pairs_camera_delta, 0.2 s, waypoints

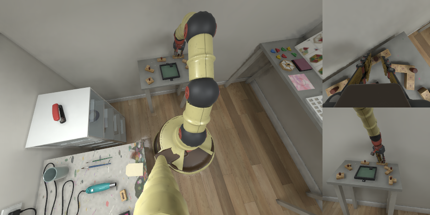R 166 -508 1020, 13 0 99, 94 32 -12, 33. Camera 818, 0 -36 -93

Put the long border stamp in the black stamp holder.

position x=+0 y=+0 z=+1 rotation rx=+0.0 ry=+0.1 rz=+0.0 grip=-33
